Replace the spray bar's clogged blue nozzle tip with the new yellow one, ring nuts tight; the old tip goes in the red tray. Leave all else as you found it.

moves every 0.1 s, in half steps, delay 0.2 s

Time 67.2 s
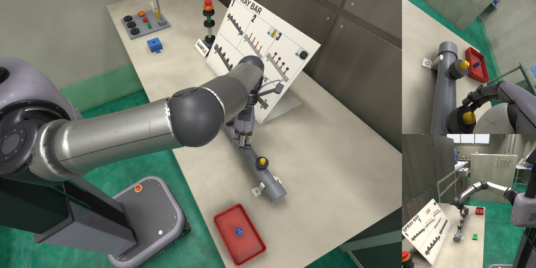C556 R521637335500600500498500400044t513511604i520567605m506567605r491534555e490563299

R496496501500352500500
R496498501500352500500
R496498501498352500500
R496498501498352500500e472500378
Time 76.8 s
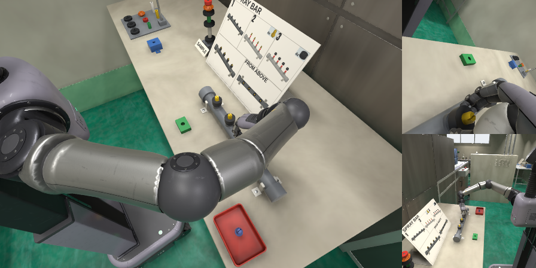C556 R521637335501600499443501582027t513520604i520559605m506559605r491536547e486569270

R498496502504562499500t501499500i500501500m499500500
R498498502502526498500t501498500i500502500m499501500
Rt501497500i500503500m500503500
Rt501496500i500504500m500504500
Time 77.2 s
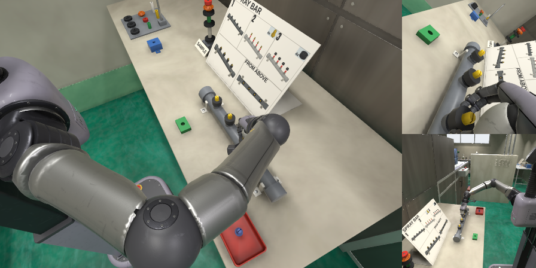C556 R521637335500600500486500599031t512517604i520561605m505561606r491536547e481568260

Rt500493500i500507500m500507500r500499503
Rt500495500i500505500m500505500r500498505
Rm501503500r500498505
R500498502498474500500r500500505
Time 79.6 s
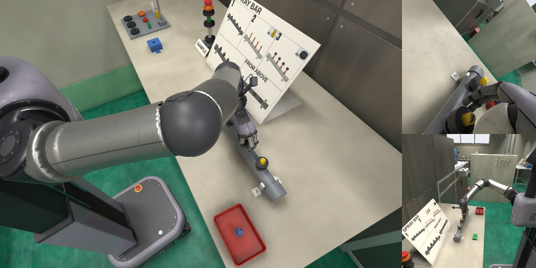C556 R521637335500600500557500418045t513510604i520567605m506568606r492534555e489558290

R496498501500352500500
R496498501498352500500t500505500i500495500m500494499
R496498501498352500500
R496498501500376498500t500505500i500495500m500495500e460528401
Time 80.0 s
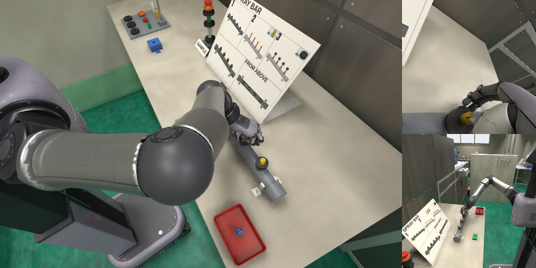C556 R521637335500600500599500487043t513511604i520566605m506566605r492534555e485557272

R498498502500418498500t500504500i500495500m500496500
R500500502502458498500t500504500i500495500m500496500
R500500502500482500500t499504500i499500500m499500500
R498500502500516500500t499501500m500501500
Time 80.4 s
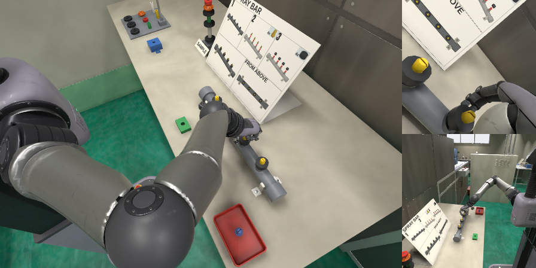C556 R521637335501600500591500541031t513517604i521561605m505561605r492534555e480560260

R498500502500562500500t501514497i499493499m500493498r500500499
R498500502500606500500t503528491i499484496m500485495r500500497
R500500502500632500500t505537483i498478493m499480491
R500498502500642498500m499481492r500500498e539488617
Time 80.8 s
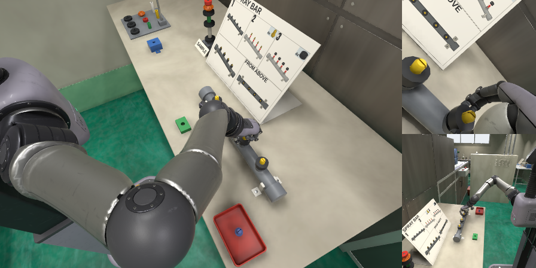C556 R521637335500600500598500519027t512520604i520560605m505559605r492534554e482559265

R500498502500646498500t506537483i497479493m499481492r500500498
R500498502498646498500r500500498
R500498502498646498500t507537482r500500498
R498498502498646498500
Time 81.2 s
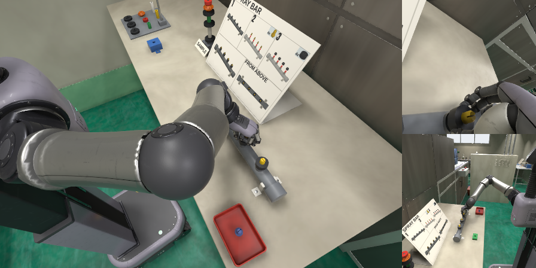C556 R521637335500600501582501443025t511520604i521558605m504557604r492534551e487558283

R498498502500646498500t507538482m501483493r500500498
R500498502500646500500
R500498502500646500500
R500498502500646500500r500501498
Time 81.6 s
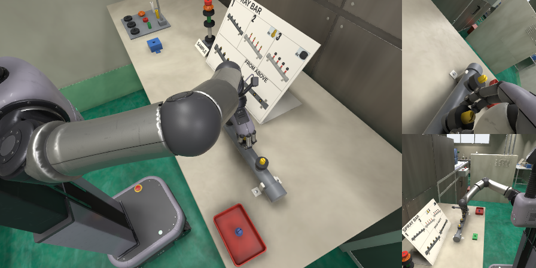C556 R521637335501600500515500401025t511520604i522558605m505557605r492534549e490562297

R500498500500644500500
R500498500500644500500
R500498500500646500500
R500498500500646500500t509538482r500501499
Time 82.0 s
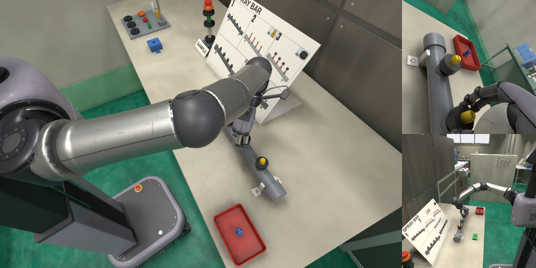C556 R521638335500600500439500420025t511520604i522558605m505558605r492535547e490568302

R498498498500646500500
R498498498502646500500
R499498496500646500500
R499498496500648500500
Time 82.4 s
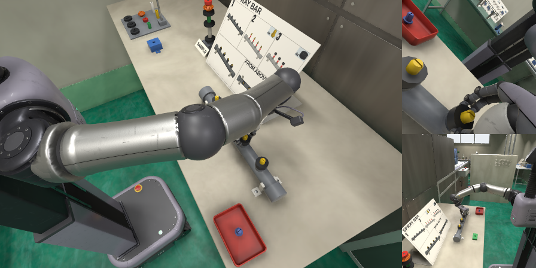C556 R521638335501600500401501489025t512520604i522558605m505557605r492536546e491572295

R499498496500648500500
R496498497502648500500
R496496497502646500500
R496496497504622501500e458496392
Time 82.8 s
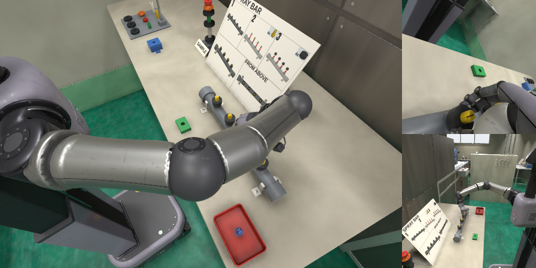C556 R521638335501600499423501564025t512520604i522558605m505557605r492536546e489570277

R496496499504580501500t510538482i495479493
hold
Rt516538481m499480491
hold
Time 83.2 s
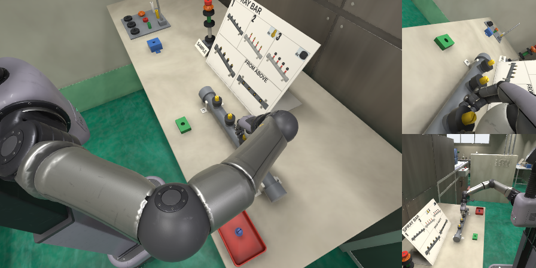C556 R521638335500600500466500594025t505521603i521557605m506558605r492536546e484570264

Rt518538481i496480492
Rt515530489i497485495m499485494
R498496500498500498500t505511498i499495499m499495499
R498496500498498498500t499500500i500501500m500501500
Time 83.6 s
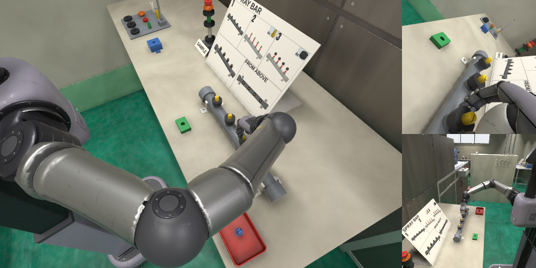C556 R521638335500600501467499595025t506520604i521557605m506558605r492536546e483570263

Rt499498500i500502500m500502500
R500492502t500497500i500503500m500503500
R496470499500502498500t501497500i500504500m500503500
R492444499503504494500t504489500i500512500m500511500r500499504
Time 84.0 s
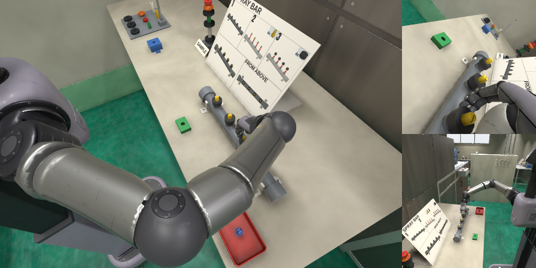C556 R521637335501600500466500594031t504517604i522560606m506562606r492536546e483569263

R481424493507504483500t506483500i499518499m500518499r500499505
R469416489513502470500t506483500i499516499m500516499r500500505
R462414486516502460500i499510500r500499505
R458414486519500456500t502496500i499504500r500499504
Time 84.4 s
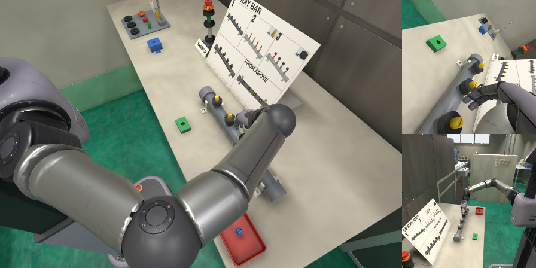C556 R519627334508600503468500595063t510502604i521577605m506578605r492535551e479567257

R460418486519500456500
R461426488516500460500t501500500
R473448492510500471500
R484470498506500485500
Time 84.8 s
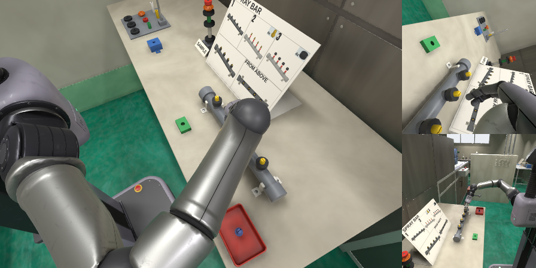C556 R513614332532594513468498595071t512498604i520581605m506581605r492534555e469573244

hold
hold
hold
hold
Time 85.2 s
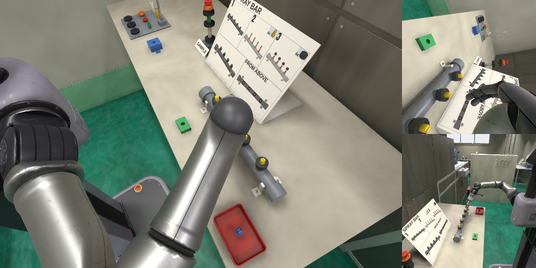C556 R512610331539591515468497595071t512498604i520581605m506581605r492534555e466575241

hold
hold
hold
hold
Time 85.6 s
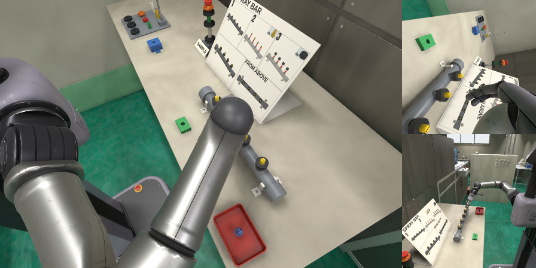C556 R512610331538591516468497595071t512498604i520581605m506581605r492534555e466575241

hold
hold
hold
hold
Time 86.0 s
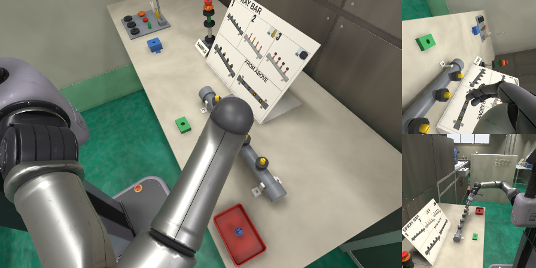C556 R512610331538591516468497595071t512498604i520581605m506581605r492534555e466575241

done
